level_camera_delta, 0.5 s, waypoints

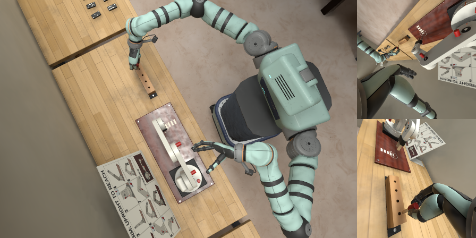R -194 1148 429, 0 100 0, -37 0 -93, 9, tips 12 28 104, 18 51 105, 3 49 105. L 82 880 -13, -88 0 -47, 40 -53 -74, 81, tips 13 11 103, 18 -89 104, 3 -90 105. Base. Camera 2055, 0 99 14, 100 0 0

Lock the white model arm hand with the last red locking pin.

R514496485499495513491t501508498i499494498m500499499 Lt500500500i500501500m500500500 B500500500
